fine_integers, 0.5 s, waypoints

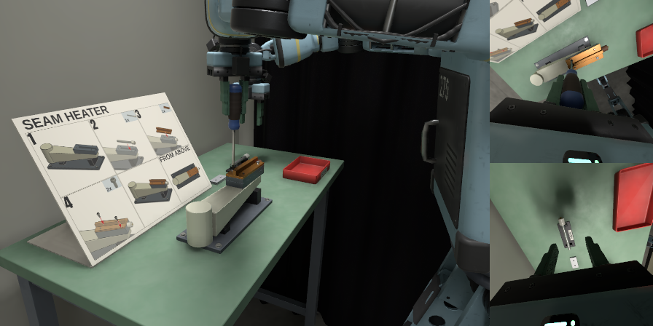R 578 -338 1010, -1 0 -100, -99 10 1, 52. L 497 -7 1107, 1 0 -100, -71 -71 -1, 29. Base. Camera 206 681 1239, 34 -88 -33, -93 -36 1
57800,-33757,100973,20997,-23307,-104,5240,49697,-652,110732,-28993,12010,-195,2919,0,0,0

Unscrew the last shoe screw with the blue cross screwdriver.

57855,-33754,100955,20997,-23306,-107,5240,49636,-927,110339,-30981,-5658,-162,21,17,-4,0
